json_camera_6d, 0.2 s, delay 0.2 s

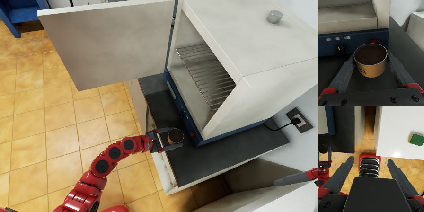R 286 208 361, -9 52 85, 34 82 -46, 80. L 77 137 764, 87 -8 49, 34 82 -47, 68. Camera 785, 8 -52 -85
{"right": {"position": [0.286, 0.208, 0.361], "rotation": [0.936, -0.250, 0.246, 0.340, 0.818, -0.463], "gripper": 0.080}, "left": {"position": [0.077, 0.137, 0.764], "rotation": [0.363, -0.571, -0.736, 0.340, 0.817, -0.466], "gripper": 0.068}}

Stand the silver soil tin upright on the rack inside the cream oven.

{"right": {"position": [0.285, 0.208, 0.361], "rotation": [0.936, -0.251, 0.246, 0.341, 0.818, -0.463], "gripper": 0.080}, "left": {"position": [0.076, 0.088, 0.715], "rotation": [0.355, -0.571, -0.740, 0.341, 0.816, -0.466], "gripper": 0.062}}
